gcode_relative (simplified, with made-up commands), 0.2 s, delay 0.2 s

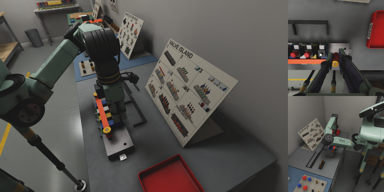R 541 -161 148, 1 -1 -100, 0 -100 1, 15. Base. Camera 500 -524 517, 27 72 -64, 91 -40 -6

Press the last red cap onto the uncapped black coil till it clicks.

G91 G1 X-4.6 Y11.0 Z-8.7 A0.0 B0.0 C0.0 S8.7
